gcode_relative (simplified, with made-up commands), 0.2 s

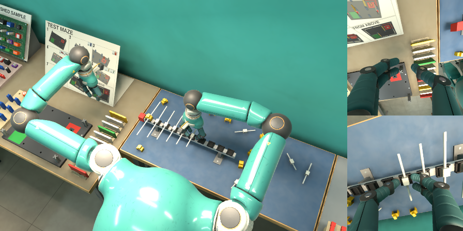R 409 50 84, 0 1 -100, 21 98 1, 25, tips 0 -20 146, 12 20 147, -12 23 147. L 362 486 169, 0 1 -100, -28 -96 -1, 24, tips 0 21 145, 12 -20 146, -12 -20 147. Base. Camera -244 -263 1262, 49 30 -82, 45 -89 -5

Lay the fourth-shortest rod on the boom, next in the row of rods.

T1 G91 G1 X0.0 Y0.0 Z0.0 A0.0 B0.0 C0.0 S22.7
T1 M100 (middle) 0.0 -1.3 0.2
T2 G91 G1 X0.0 Y0.0 Z0.0 A0.0 B0.0 C0.0 S24.6
